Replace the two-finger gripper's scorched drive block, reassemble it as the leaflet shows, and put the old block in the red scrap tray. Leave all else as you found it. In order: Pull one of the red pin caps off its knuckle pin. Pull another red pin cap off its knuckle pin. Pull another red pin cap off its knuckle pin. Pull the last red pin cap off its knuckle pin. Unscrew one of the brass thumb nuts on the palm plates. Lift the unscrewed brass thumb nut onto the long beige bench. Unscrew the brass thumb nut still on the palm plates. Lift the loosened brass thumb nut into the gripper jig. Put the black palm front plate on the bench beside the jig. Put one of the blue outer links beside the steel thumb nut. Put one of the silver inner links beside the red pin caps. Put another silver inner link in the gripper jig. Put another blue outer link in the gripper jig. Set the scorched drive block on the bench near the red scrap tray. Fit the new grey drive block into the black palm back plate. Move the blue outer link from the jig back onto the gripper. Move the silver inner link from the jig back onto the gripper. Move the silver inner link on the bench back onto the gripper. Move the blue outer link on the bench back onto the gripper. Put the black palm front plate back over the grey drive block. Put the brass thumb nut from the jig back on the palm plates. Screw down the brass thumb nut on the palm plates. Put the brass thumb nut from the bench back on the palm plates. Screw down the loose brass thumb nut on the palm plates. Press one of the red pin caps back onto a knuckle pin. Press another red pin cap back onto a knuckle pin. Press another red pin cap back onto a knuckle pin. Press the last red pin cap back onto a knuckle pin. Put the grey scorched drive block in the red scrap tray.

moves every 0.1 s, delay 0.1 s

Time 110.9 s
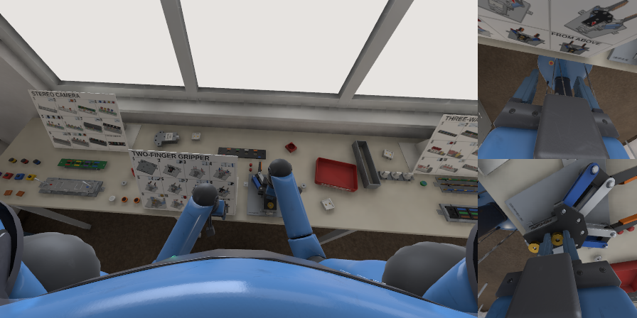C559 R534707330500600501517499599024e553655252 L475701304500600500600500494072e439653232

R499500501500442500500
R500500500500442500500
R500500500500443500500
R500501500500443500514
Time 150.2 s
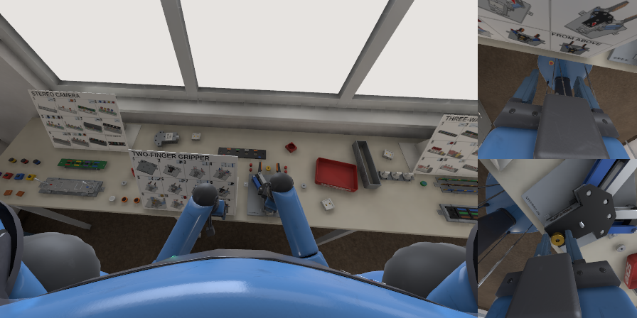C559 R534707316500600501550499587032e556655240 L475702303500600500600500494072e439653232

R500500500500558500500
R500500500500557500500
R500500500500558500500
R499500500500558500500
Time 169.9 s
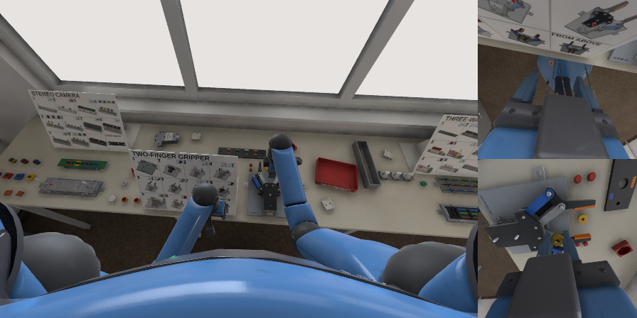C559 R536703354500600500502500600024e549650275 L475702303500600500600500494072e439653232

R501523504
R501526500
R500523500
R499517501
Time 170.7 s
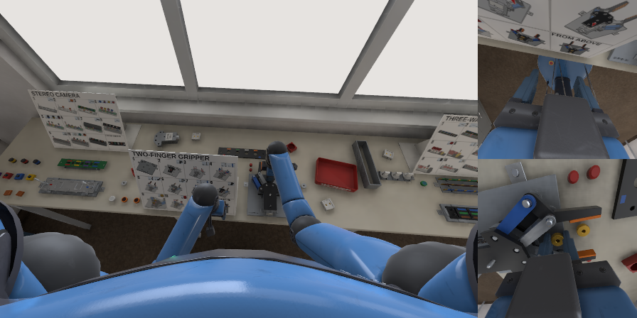C559 R536719356500600501505499600024e549649278 L475702303500600500600500494072e439653232

R500499500
hold
hold
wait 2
R500491500
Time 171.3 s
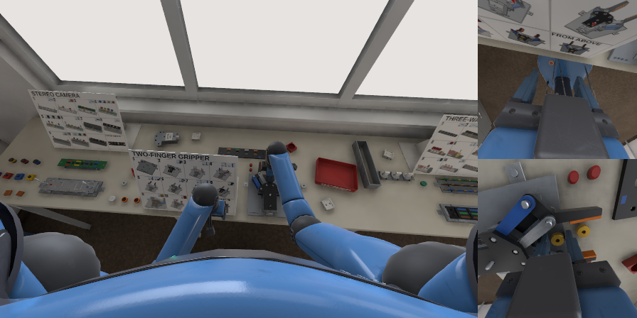C559 R536720357500600501505499600034e549649278 L475702303500600500600500494072e439653232

R500482501
R500475500
R500471499500501500536
R500474498500504500500
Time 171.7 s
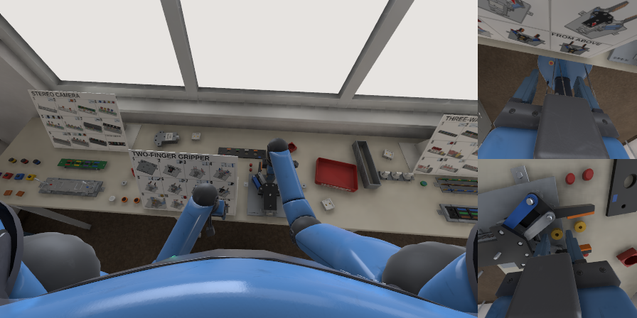C559 R536713357500600501505499600034e549649278 L475702303500600500600500494072e439653232

R500481496499508500500
R499487491499516500500
R499490485500524500500
R498494480500532500500
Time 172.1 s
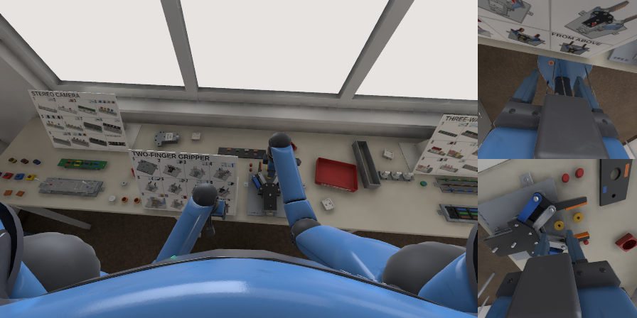C559 R536704355500600501519499598044e549650276 L475702303500600500600500494072e439653232

R498497477500538500500
R498499476499541500500
R498500477499542500500
R498501477500542500500
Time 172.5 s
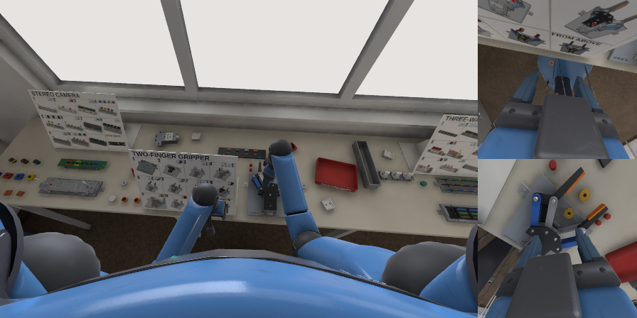C559 R535702345501600501568499573070e550652267 L475702304500600500600500494072e439653232

R498501475500542500500
R499501475500538500500
R499501476500533500500
R499502482500524500500
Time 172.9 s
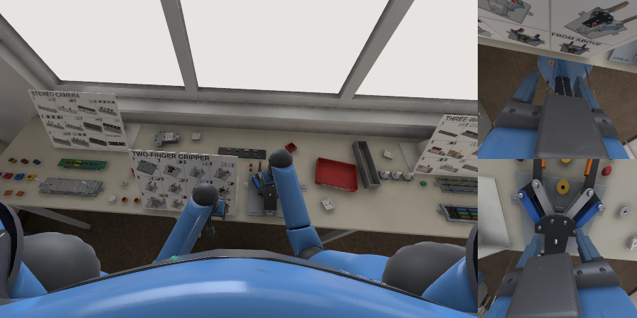C559 R535702334501600501598499519070e552654257 L475702303500600500600500494072e439653232

R499503488499514500500
hold
R500500499500501501500
R500500500
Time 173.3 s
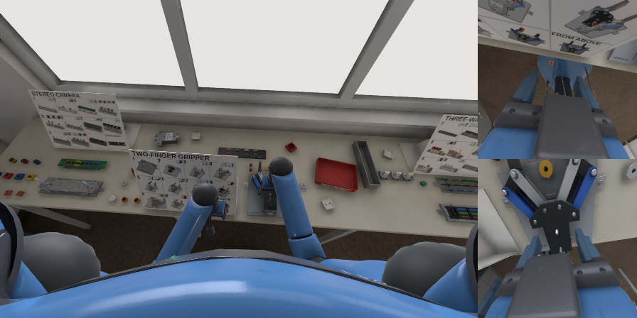C559 R534703328501600500600499495070e553655252 L475702304500600500600500494072e439653232

R500500499500500500500
hold
hold
hold
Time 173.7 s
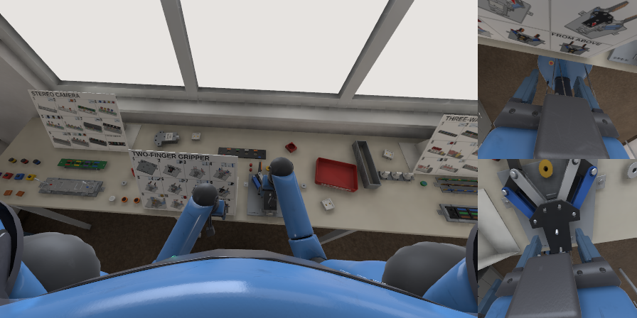C559 R534703328501600500600499494070e553655251 L475702303500600500600500494072e439653232

hold
hold
R500500501
hold
R500500500
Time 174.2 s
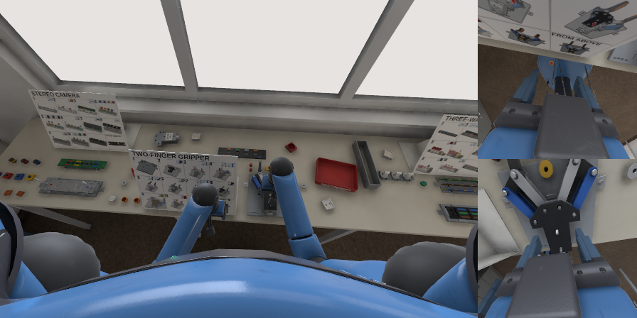C559 R534703328501600500600499495070e553655251 L475702303500600500600500494072e439653232

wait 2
R500506500
R500512501
R500513500
R500511500
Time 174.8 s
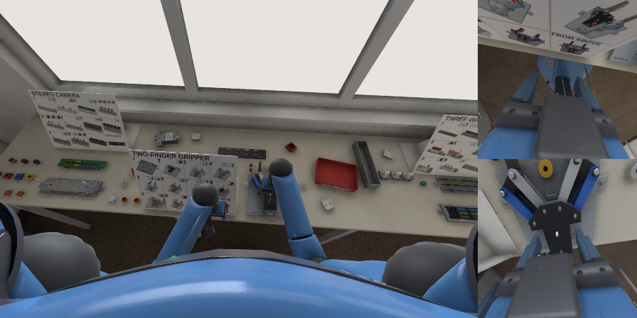C559 R534706328501600500600499495070e553655251 L475702303500600500600500494072e439653232

R500509500
R500507500
R500504500
hold
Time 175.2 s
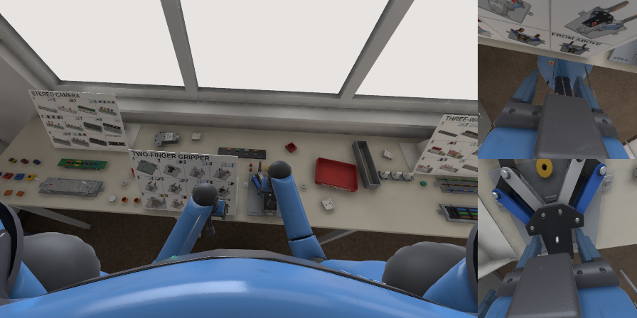C559 R534710328501600500600499495070e553655251 L475702303500600500600500494072e439653232

hold
R500500500500500500477
hold
R500499500
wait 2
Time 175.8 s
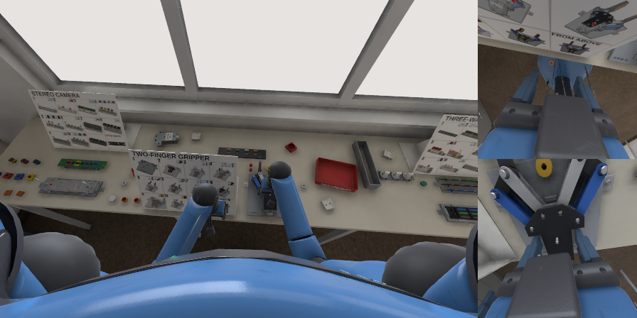C559 R534710328501600500600499495060e553655251 L475702303500600500600500494072e439653232

hold
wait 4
R500493500
R500486500
R500484500
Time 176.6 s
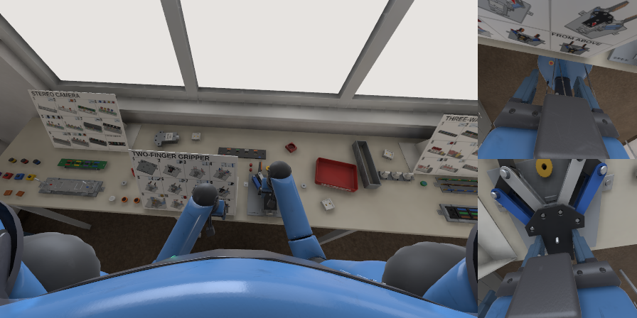C559 R534709328501600500600499495056e553655251 L475702303500600500600500494072e439653232

R499486500
R499491500
hold
hold
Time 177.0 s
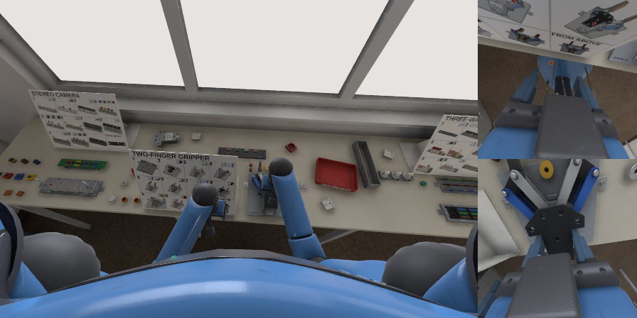C559 R534704328501600500600499495056e553655252 L475702303500600500600500494072e439653232

hold
hold
R508496498
R518492497
R532493494
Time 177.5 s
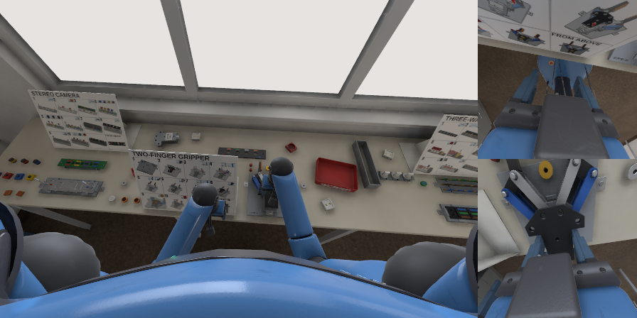C559 R535703328501600500600499495056e553655251 L475702303500600500600500494072e439653232

R543496492
R550498490
R552499490
R550501490
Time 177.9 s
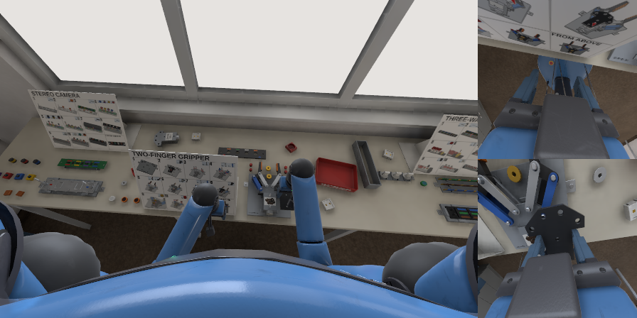C559 R553701325500600500600500495056e555655247 L475702303500600500600500494072e439653232

R546502491
R537505492
R527508493
R517514496
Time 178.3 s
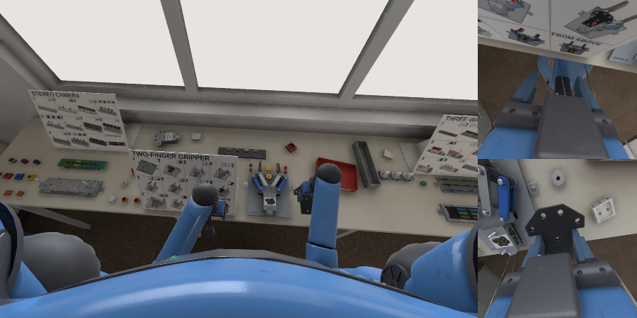C559 R573703321500600500600500495056e554655245 L475702303500600500600500494072e439653232

R509520498
R504527499
R501532499
R499528499
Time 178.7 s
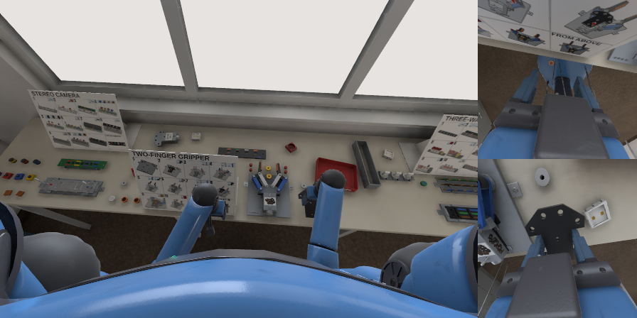C559 R578712320501600500600499495056e554655245 L475702303500600500600500494072e439653232

R499521499
R500514499
R500509500501500500514
R500504500
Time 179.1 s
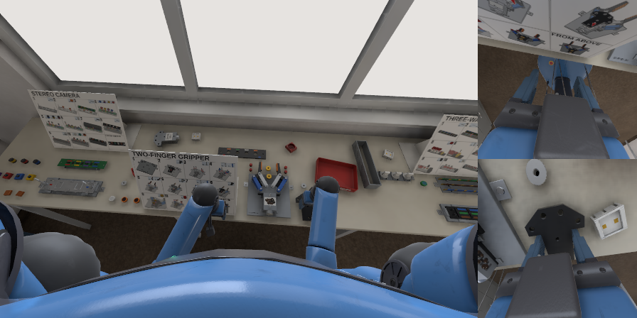C559 R578722320501600500600499495056e554655244 L475702303500600500600500494072e439653232

hold
hold
hold
hold
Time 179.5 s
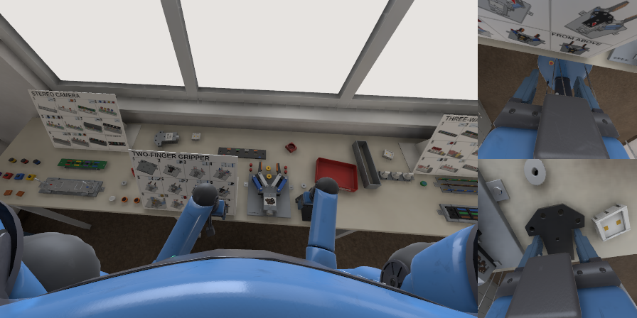C559 R578724320501600500600499495070e554655244 L475702303500600500600500494072e439653232

hold
hold
R500490500
R500479499
R500469499
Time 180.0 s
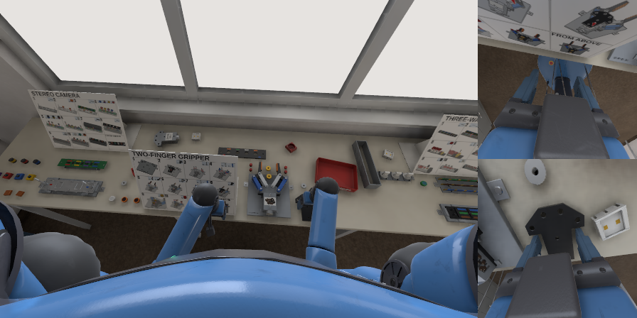C559 R578722320501600500600499495070e554655244 L475702303500600500600500494072e439653232

R500464500500500500460
R499468501499499500460
R495475503499498500460
R486483507500497500500
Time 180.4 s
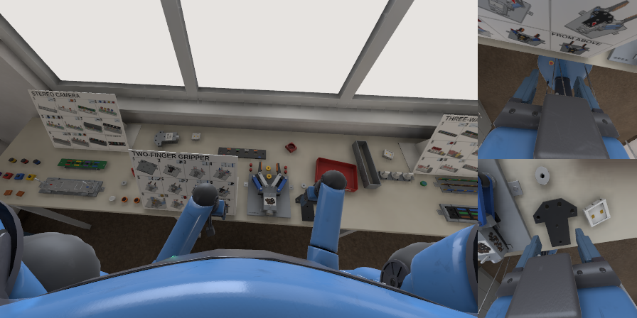C559 R578708320501600500600499495070e554655244 L475702304500600500600500494072e439653232

R476490511500495500460
R466494517500492500473
R459497521500489500500
R454498523500486501500
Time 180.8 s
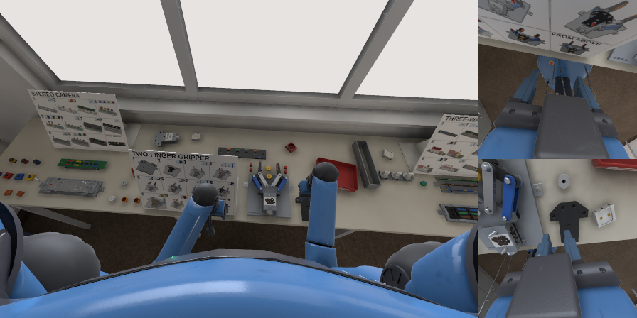C559 R567702324501600500600499503023e554655247 L475702303500600500600500494072e439653232

R452498523500485501500
R450498521500485500500
R450499520500485501500
R452500520500486501500
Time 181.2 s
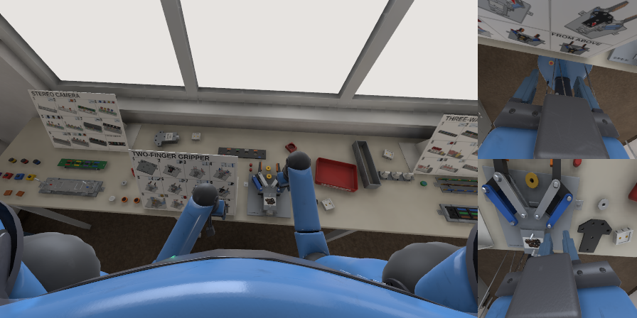C559 R546702334502600500597498525023e554654256 L475702303500600500600500494072e439653232

R456500519500488501500
R463501515500491501500
R470503511501494501500
R480504507501497501500
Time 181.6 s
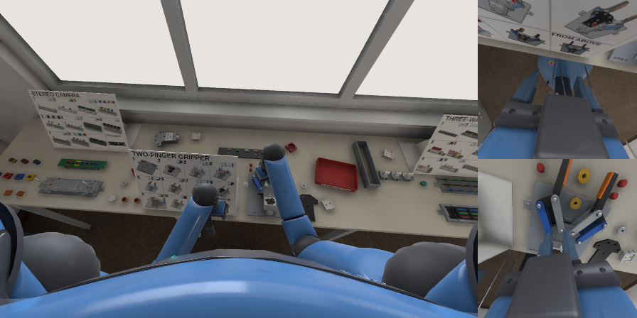C559 R527702342501600500591499542023e549652266 L475702303500600500600500494072e439653232

R489505504500498500500
R496504502
hold
hold
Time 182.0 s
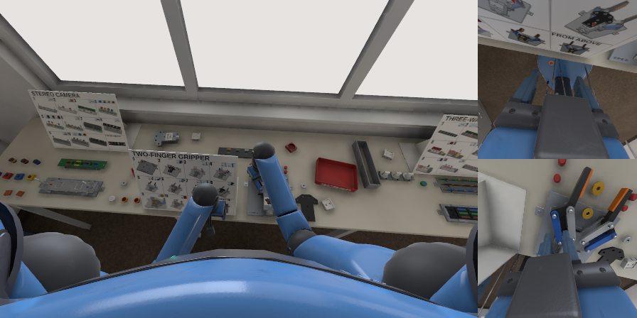C559 R521704344501600500589499546023e547652269 L475702303500600500600500494072e439653232

R500499500
hold
hold
R499506500
R499513501500501501500
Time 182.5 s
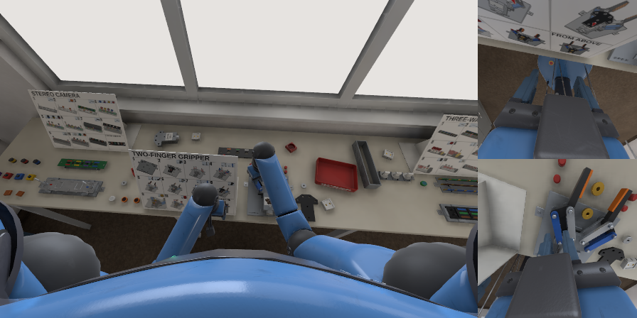C559 R521704344501600500589499545023e547652269 L475702303500600500600500494072e439653232

R500515501
R500514501
R500511501
R500508501
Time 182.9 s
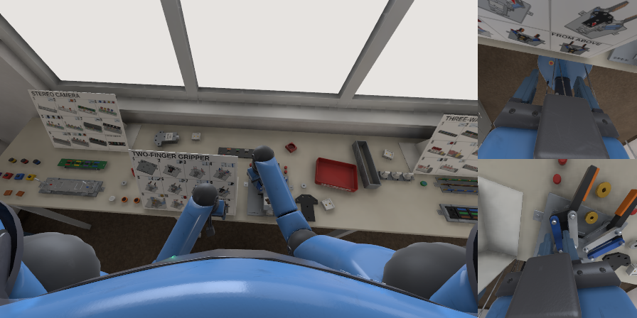C559 R521711344500600500589500545023e547652269 L475702303500600500600500494072e439653232

R500504500
R500501500
hold
R500500500500500500487
hold
R500501500
hold
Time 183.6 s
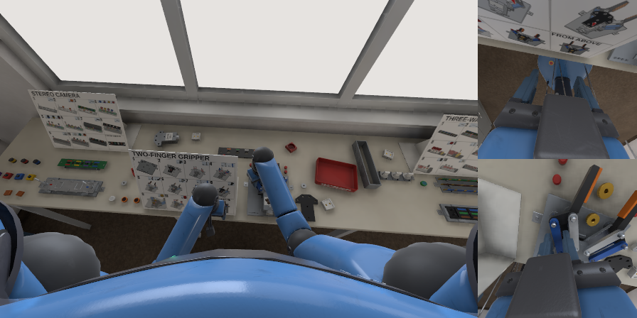C559 R521712344500600500589500545023e547652269 L475702303500600500600500494072e439653232

hold
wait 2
R500499499500500500494
hold
hold
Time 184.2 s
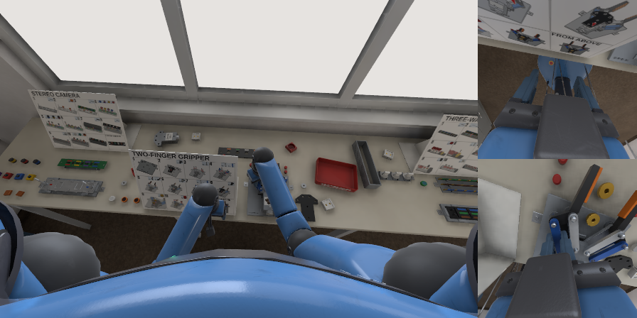C559 R521712344500600500589500545015e547652269 L475702303500600500600500494072e439653232

R500500500
R500497500
R501490500
R501487500
R501488500
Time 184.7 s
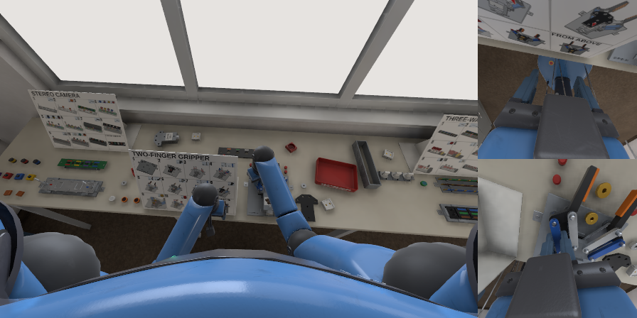C559 R521710344500600500589500545015e547652269 L475702303500600500600500494072e439653232

R501491500
hold
hold
hold
hold
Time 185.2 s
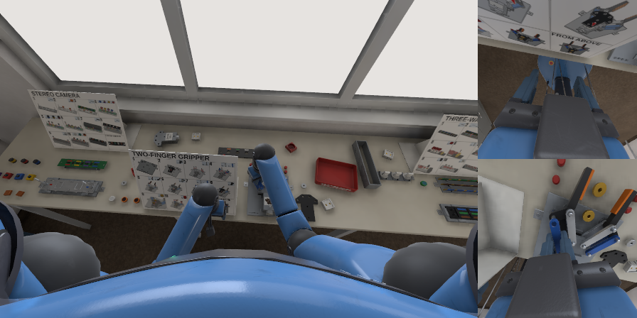C559 R521707344500600500589500545015e547652269 L475702303500600500600500494072e439653232

hold
R503493501500501500500
R508486503500503499500
R517486506500504499500
R528490509500506500500
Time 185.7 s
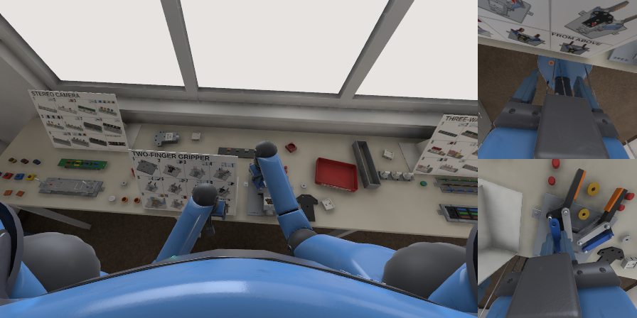C559 R524703345501600500591499542015e547651270 L475702303500600500600500494072e439653232

R539495512500509500500
R547499515500511500500
R550500516500513500500
R549499516500514499500
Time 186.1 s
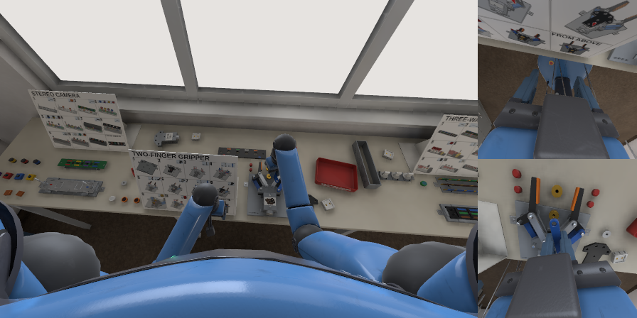C559 R542701351500600500596500528015e551651272 L475702303500600500600500494072e439653232

R549500515501514499500
R549501514501514499500
R547500515500513499500
R543500515500511500500
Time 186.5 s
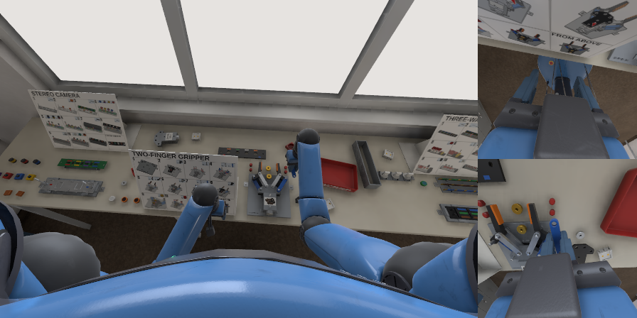C559 R563702358501600500600499507015e556649278 L475702303500600500600500494072e439653232

R535503512500508500500
R527508509500505499500
R517515505500503499500
R508522501501502500500
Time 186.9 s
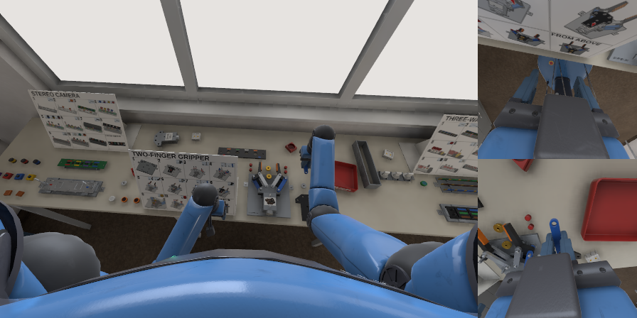C559 R578704363501600500600499496015e562646285 L475702303500600500600500494072e439653232

R503528500501501500500
R501531500
R500526501
R500520500
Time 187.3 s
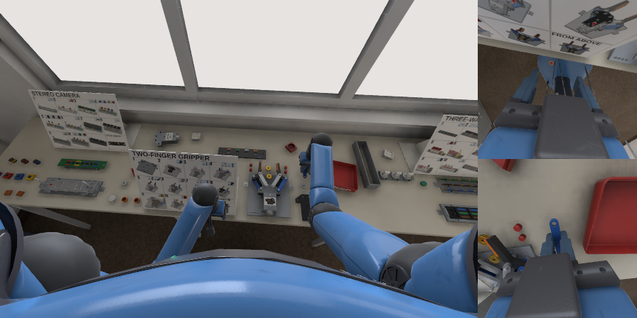C559 R579717364501600500600499495015e563645287 L475702303500600500600500494072e439653232

R499514500
R499510500500500500514
R500505500500500500507
hold
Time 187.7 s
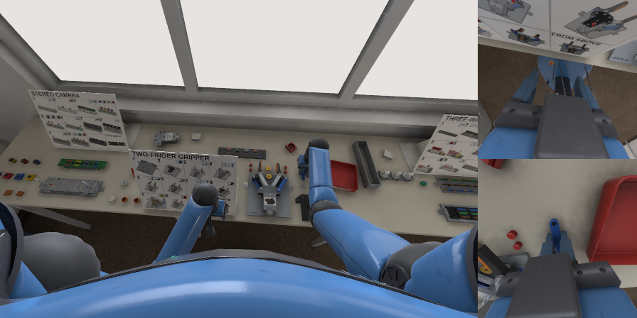C559 R579723364501600500600499495015e563644288 L475702303500600500600500494072e439653232

R500499500
hold
hold
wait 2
R500491500
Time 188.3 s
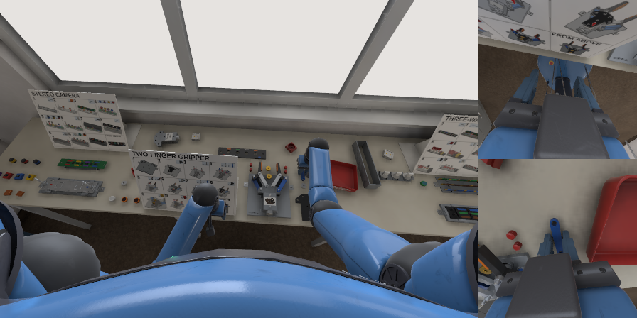C559 R579723364501600500600499495022e563644288 L475702303500600500600500494072e439653232

R499481501
R499471501
R499466501
R499469500
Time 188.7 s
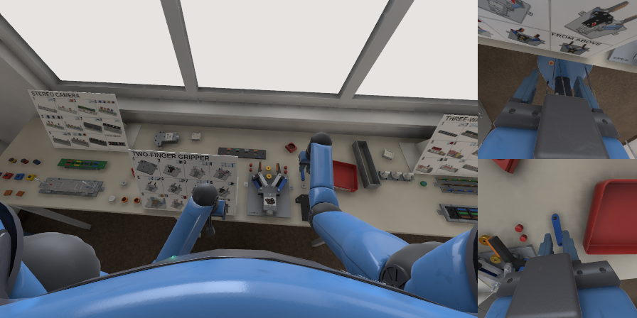C559 R579713364501600500600499495022e563645287 L475702303500600500600500494072e439653232

R498475499500499500500
R492482497500498500500
R484488495499496500500
R473493491499493500500
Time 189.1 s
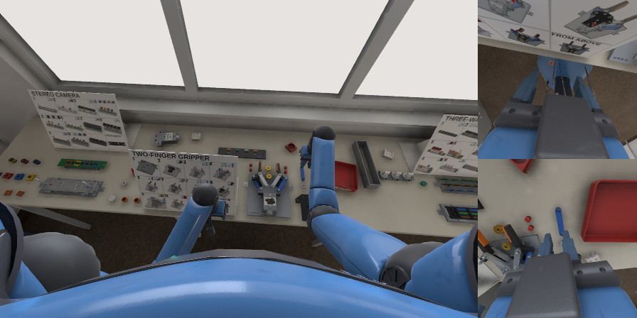C559 R576703363501600501600499497022e562646285 L475702303500600500600500494072e439653232

R463497488500490500500
R456500487500487500500
R451500487500485500500
R450501486500484500500
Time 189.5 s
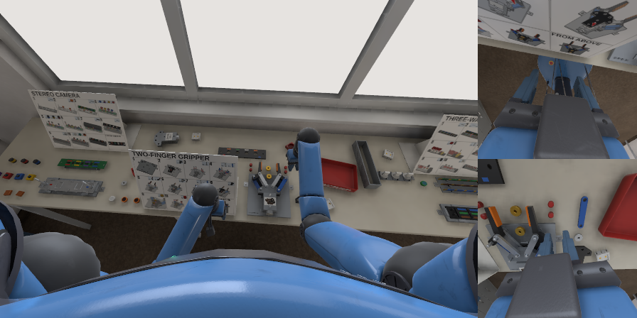C559 R559702358501600500599499514022e557649279 L475702303500600500600500494072e439653232

R451501485500484501500
R454500486500486501500
R458499488500488500500
R465500491500491500500
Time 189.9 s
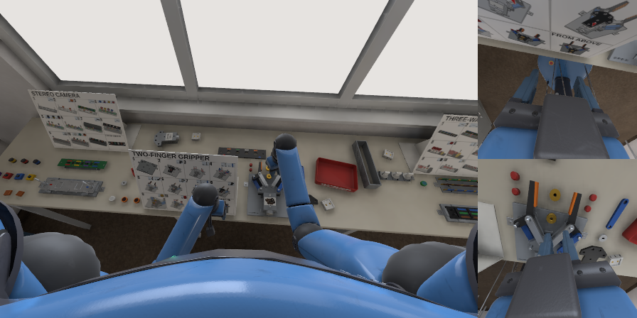C559 R538702352501600501593498536022e551651273 L475702303500600500600500494072e439653232

R473501493499494501500
R483504495499496501500
R491506497
R497504499500499500500
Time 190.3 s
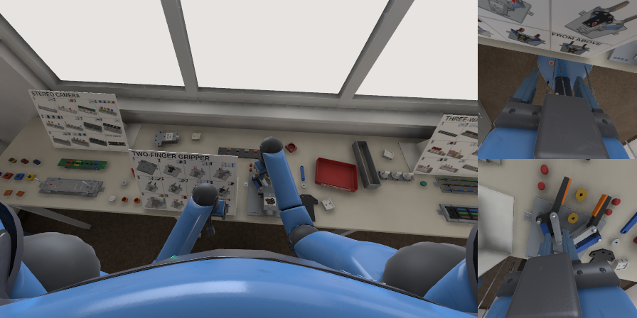C559 R528704349501600500590499545022e548651272 L475702303500600500600500494072e439653232

R499501500
hold
hold
hold
R501506500
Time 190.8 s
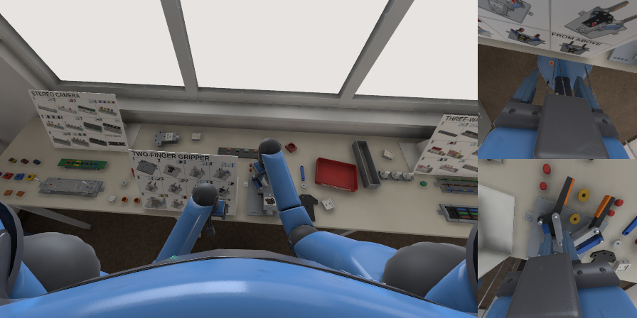C559 R527704349501600500589499545022e547651272 L475702303500600500600500494072e439653232

R502512500500501501500
R502514500
R501513501
R501511501
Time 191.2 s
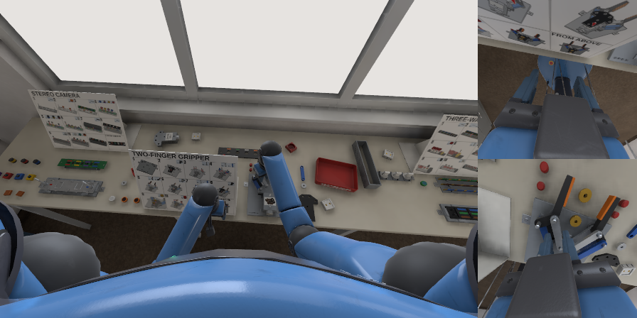C559 R528709349500600500590500544022e548651272 L475702303500600500600500494072e439653232

R500508500
R500504500
R500501500
hold
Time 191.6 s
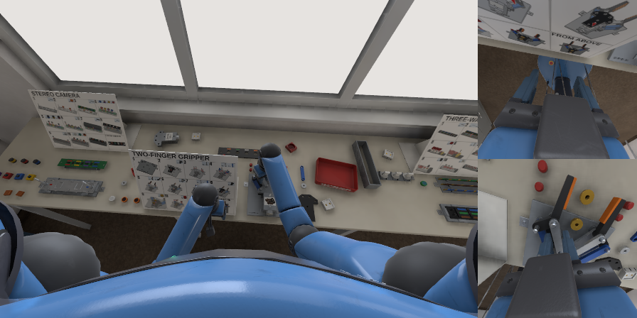C559 R528712349500600500590500544022e548651272 L475702303500600500600500494072e439653232

R500499500500500500487
hold
R501500500
R501500500
hold
R501500500500500500494
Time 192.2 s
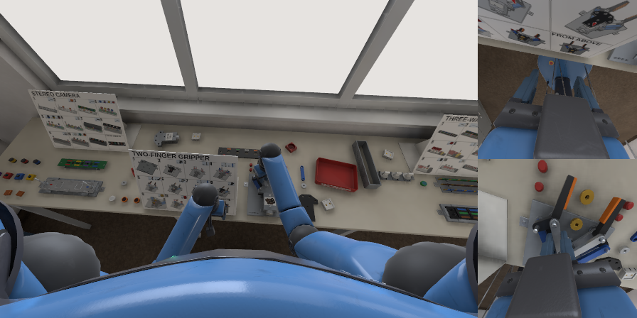C559 R528712349500600500590500544015e548651272 L475702303500600500600500494072e439653232

hold
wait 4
R501493500
R502487500
R501486501
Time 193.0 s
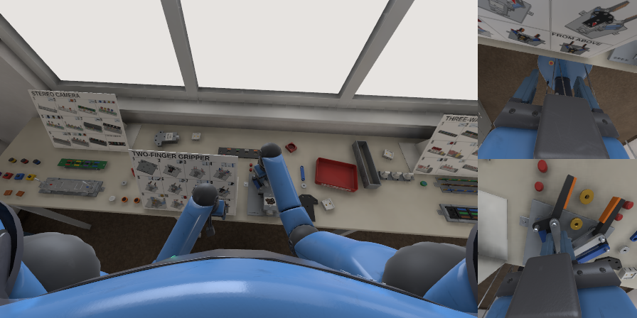C559 R528711349500600500590500544015e548651272 L475702303500600500600500494072e439653232

R501489501
R500493500
hold
hold
